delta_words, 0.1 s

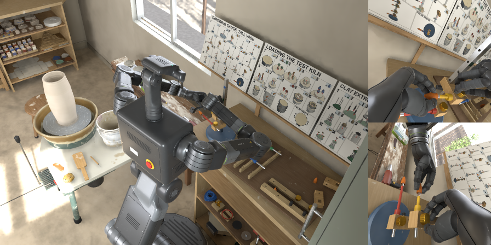R 177 1123 1329, 40 90 15, -13 -11 99, 12, tips 10 32 124, 24 62 124, 5 57 124, -10 41 57, -21 41 52. L 128 1154 1406, 49 36 -79, -85 0 -53, 7, tips 15 -36 124, 24 -59 125, 6 -58 126, -10 -43 56, -22 -42 51. Base. Camera 1315, 0 67 74, 100 0 0

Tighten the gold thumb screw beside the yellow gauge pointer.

R left 2 up 1 near 1 tipaway 0 close 12t508517494i498492498m500494497r499500500l500500500 L near 1 tipaway 0 close 7t502488496i498507497m500506498r500501500l500500500 B500500500
